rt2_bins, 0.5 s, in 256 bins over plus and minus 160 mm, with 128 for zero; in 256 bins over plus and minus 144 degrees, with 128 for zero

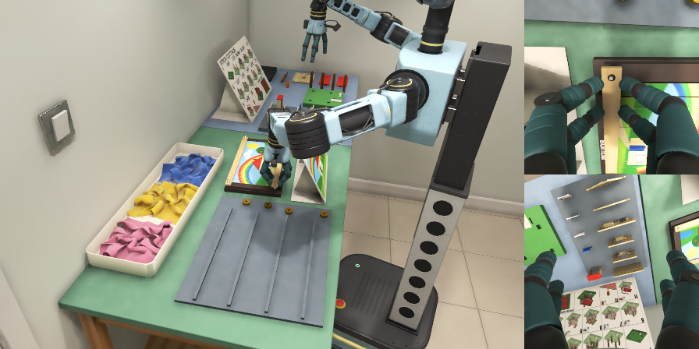R 495 -253 321, 0 0 -100, 0 100 0, 112, tips 19 -66 131, 19 66 131, -19 66 131, -19 -66 131. L 401 241 47, 0 -1 -100, 94 34 0, 14, tips 19 15 130, 19 -15 131, -19 -15 131, -19 15 131. Base. Camera -69 1231 798, 39 -74 -56, -88 -48 2

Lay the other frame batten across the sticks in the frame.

0 128 128 128 128 128 128 0 128 128 128 128 128 128 128 128 128 128 128 128 128 128 125 128 128 128 255 128 125 126 128 131 125 128 131 125 128 125 126 128 128 128
